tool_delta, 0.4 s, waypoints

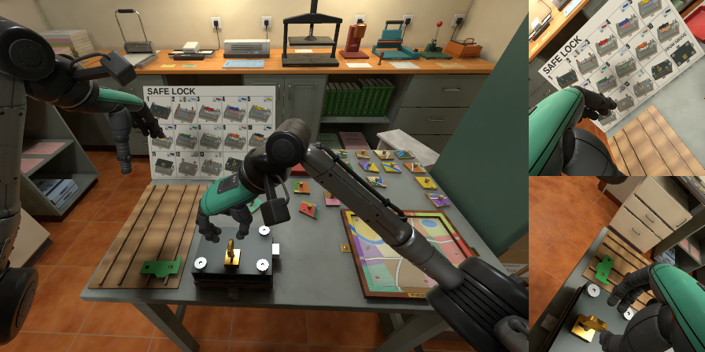R -74 355 244, 0 100 0, -100 0 4, 29, tips 15 25 124, 24 69 125, 6 69 125, -10 40 66, -21 39 60. L -238 238 360, 0 100 0, -11 0 -99, 96, tips 15 12 123, 21 -106 124, 4 -106 125, -13 -107 122, -28 -104 102. Base. Head 6 34. Camera 1305, -1 66 76, 100 1 0

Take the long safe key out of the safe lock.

R502499521500500500493t500505499i500497500m500498500r500500499l500500499 L500500500 B500500500
